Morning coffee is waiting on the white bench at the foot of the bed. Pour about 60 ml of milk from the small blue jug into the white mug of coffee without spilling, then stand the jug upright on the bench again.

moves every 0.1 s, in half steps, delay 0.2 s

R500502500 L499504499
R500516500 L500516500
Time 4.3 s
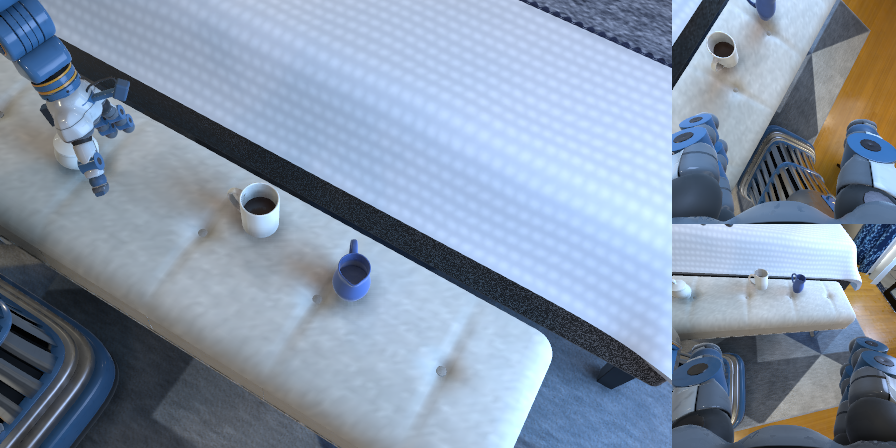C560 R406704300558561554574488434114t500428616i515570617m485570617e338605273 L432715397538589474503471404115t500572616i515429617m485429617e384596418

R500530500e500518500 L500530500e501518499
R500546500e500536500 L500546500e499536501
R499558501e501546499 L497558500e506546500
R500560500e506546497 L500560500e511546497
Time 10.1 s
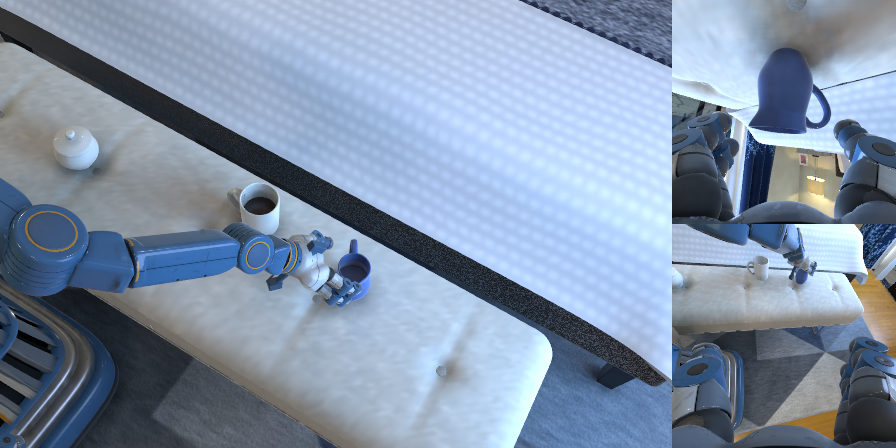C560 R406723300558561554574488434114t500428616i515570617m485570617e338624273 L524787387572567519464513592088t500556616i515445617m485445617e421714358

L524528506t500488500i500512500m500512500
L525526509t500488500i500512500m500499500
L513532504t500493500i500506500m500501500
L503528500t500497499i500502499m500504499
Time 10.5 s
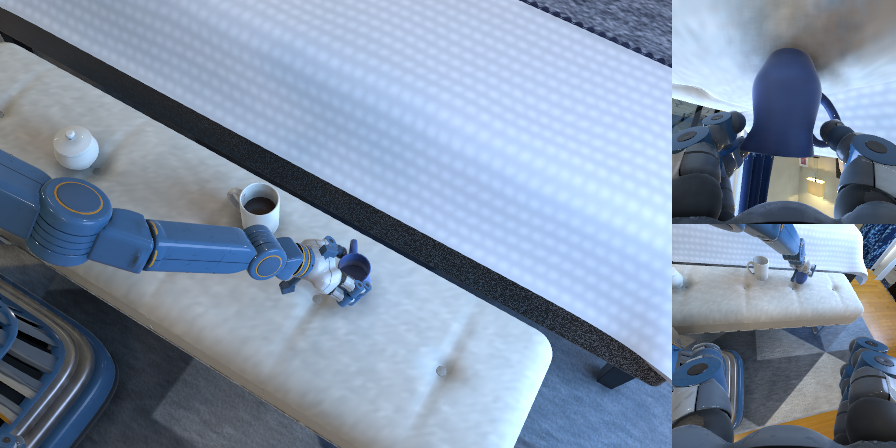C560 R406723300558561554574488434114t500428616i515570617m485570617e338624273 L529792389572566519464513592062t500543616i515458617m485457617e424720370

Lt500491497i500508498m500511498
Lt500483495i501514497m500516497
Lt500484495i501515497
Lt500481494i501519496m500515497
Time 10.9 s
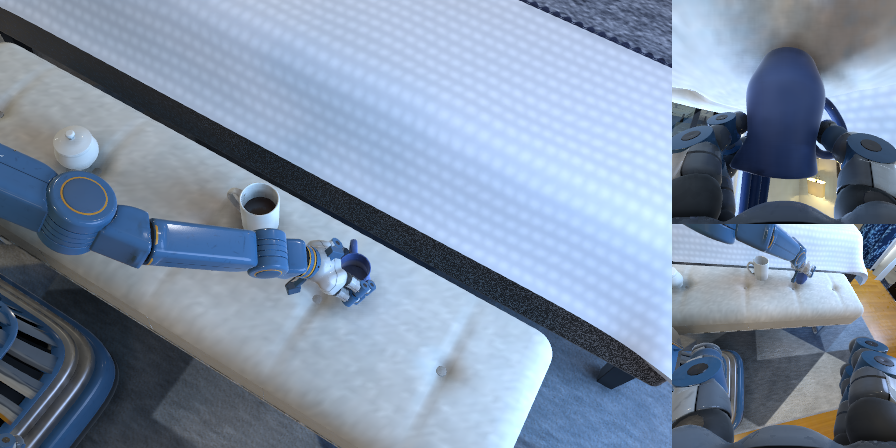C560 R406723300558561554574488434114t500428616i515570617m485570617e338624273 L531794389572566519464513592056t500539615i514459617m485461617e424723374

hold
hold
hold
hold
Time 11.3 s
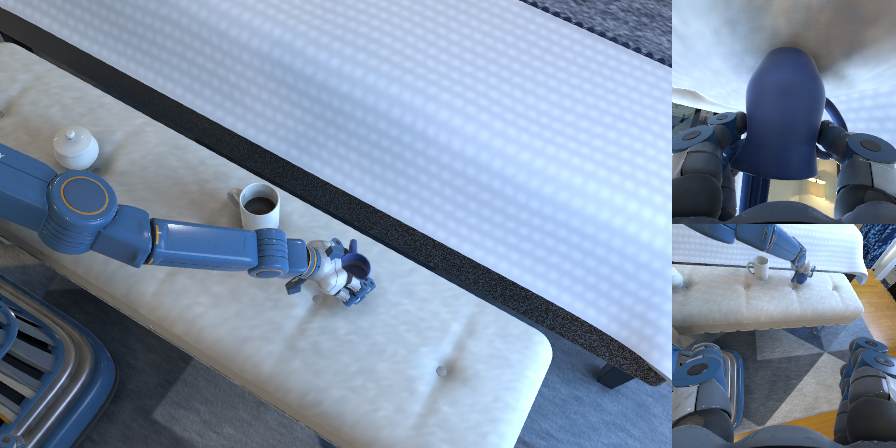C560 R406723300558561554574488434114t500428616i515570617m485570617e338624273 L531794389572566519464512592055t500539615i515460617m485463617e424723374

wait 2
L496496499
L489478498499496499500
L476468494500488500500
L463470491501478501500
L460476494500470500500
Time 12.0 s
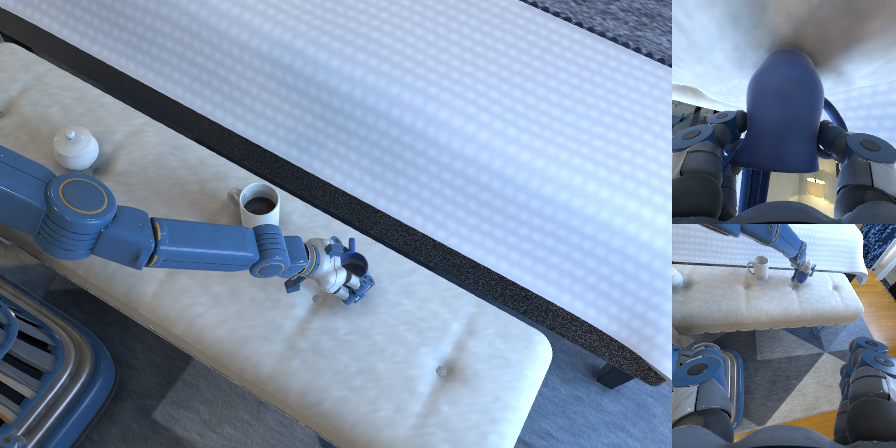C560 R406723300558561554574488434114t500428616i515570617m485570617e338624273 L529790389572566521462513591053t500538615i516460617m485465617e424714364

L459482495501466499500
L457488494501464499500
L456494492501464499500e462522458
L454498494501464499500e469516466
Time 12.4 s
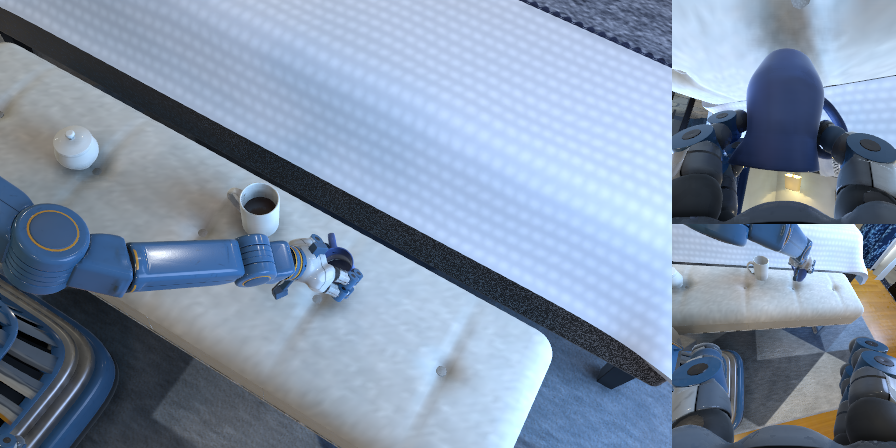C560 R406723300558561554574488434114t500428616i515570617m485570617e338624273 L520784387565567536442513581053t500538615i516460617m485465617e416716350

L453502492501464499500e473514473
L451508491501464499500e476510479
L452512494501466499500i498519495e484508482
L454518494501466499500e492506490
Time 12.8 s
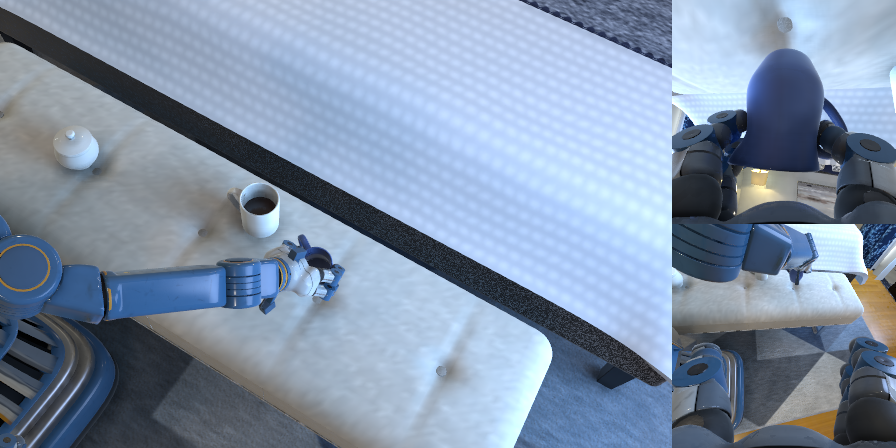C560 R406723300558561554574488434114t500428616i515570617m485570617e338623273 L510782385554566552423513562053t500538615i516460617m485465617e410719344

L457522494501466499500e499506499
L463524493500468500500e505504507
L469526496501472501500e509502514
L476526497501480501500e511502512
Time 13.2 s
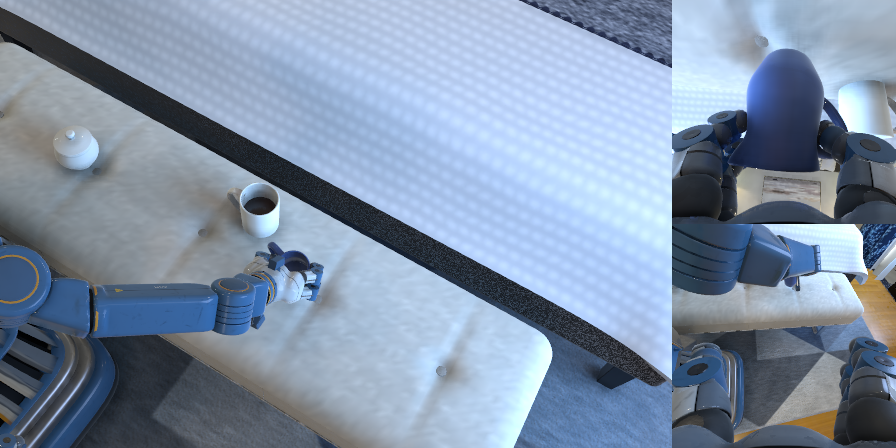C560 R406723300558561554574488434114t500428616i515570617m485570617e338624273 L500785384539565565410513541053t500538615i516460617m485465617e409720343

L483524498500486500500e508500510
L491516498
hold
hold
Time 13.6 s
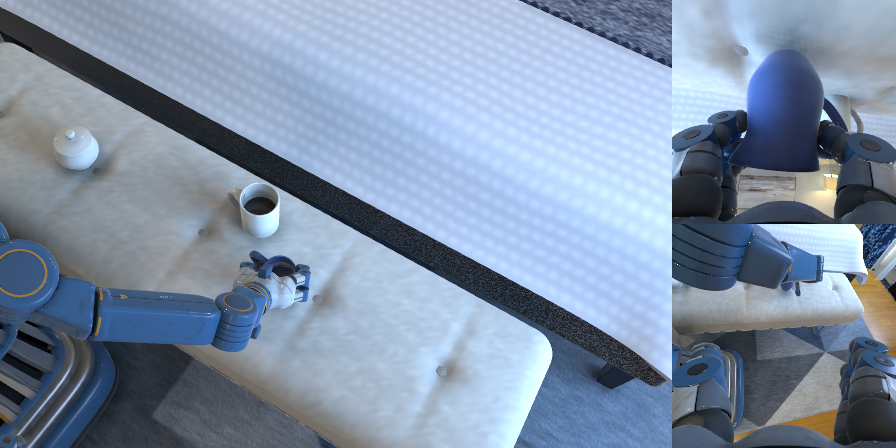C560 R406723300558561554574488434114t500428616i515570617m485570617e338624273 L496788383529565570405513528053t500538615i516460617m485465617e410720345

hold
hold
L500508497
hold
